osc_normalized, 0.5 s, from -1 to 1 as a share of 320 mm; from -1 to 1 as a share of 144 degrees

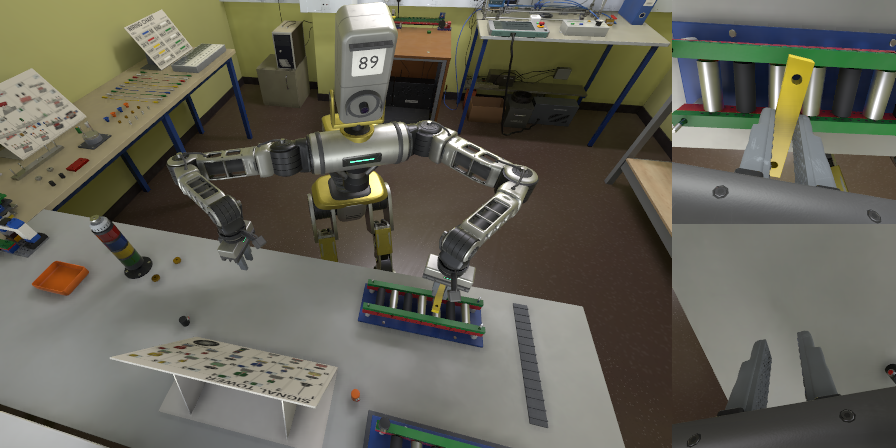R 280 -380 927, 1 0 -100, 91 -41 0, 24. L 478 130 910, 0 0 -100, -56 -83 0, 17. Base. Camera 848 -193 1665, -66 9 -74, 18 98 -4

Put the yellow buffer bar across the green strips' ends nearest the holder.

[0.000, 0.000, 0.000, 0.000, 0.000, 0.000, 0.56, 0.135, 0.267, -0.042, -0.003, -0.001, 0.062, 0.99, 0.000, 0.000, 0.000]
